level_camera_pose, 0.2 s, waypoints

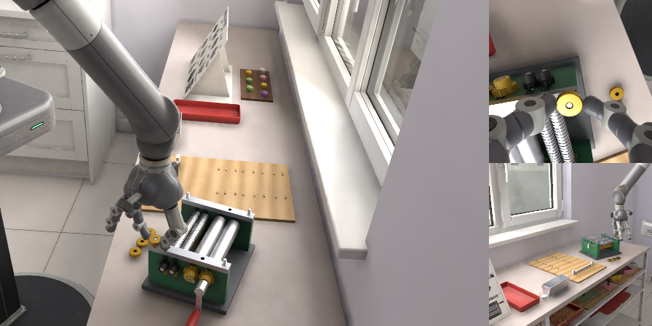R -116 709 789, 0 100 0, -85 0 52, 27, tips 0 -27 176, 30 95 176, 0 23 178, -30 95 176. Base. Camera 858, 6 54 84, 99 -10 0
R471677447500600500415500552027t500500500i500500500m500500500r500500500 B500500500

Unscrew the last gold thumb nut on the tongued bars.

R471678447500600500434500575033t500497500i500504498m500505500r500504498
